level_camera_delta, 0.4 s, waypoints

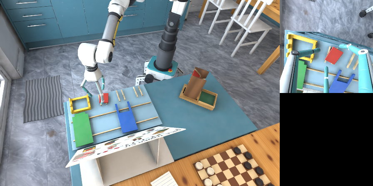R -189 779 588, 0 100 -4, 100 0 10, 88, tips 0 -32 199, 52 30 200, -52 30 200. Base. Camera 1572, 6 78 62, 100 -7 0

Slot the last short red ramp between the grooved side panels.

R500519497500500500501t500500500i500500500m500500500 B500500500
